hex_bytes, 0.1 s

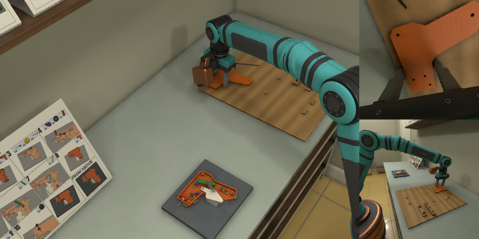R 110 1036 1189, 0 100 0, 76 0 -65, 59. Camera 1060, -3 73 69, 100 4 0

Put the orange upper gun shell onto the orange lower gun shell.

800800800800800800965
